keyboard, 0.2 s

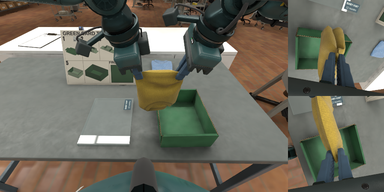R 102 205 309, -21 93 32, 5 -31 95, 9. L -15 204 308, 20 93 32, -8 -31 95, 6. Base. Head 0 43. Camera 490, 0 69 73, 100 0 0

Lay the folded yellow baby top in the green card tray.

R> d28 r1 s6 k1 q1 x3 L> d28 s6 k1 x3
